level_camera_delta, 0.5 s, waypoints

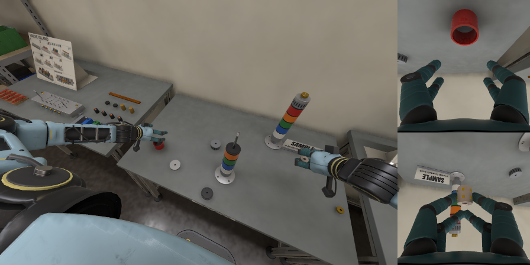R 372 460 267, 5 73 68, -100 1 6, 19, tips 18 -16 131, 19 20 131, -19 6 130, -19 -5 130. L -218 601 487, 34 72 61, -87 0 49, 80, tips 18 48 131, 19 -48 131, -19 -48 131, -19 48 131. Base. Camera 712, 0 78 63, 100 0 0

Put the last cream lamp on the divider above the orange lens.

R336365533499458500485t500513495i500478491m500484491r500516492 L500500500500500500501t500500500i500500500m500501500r500500500 B500500500
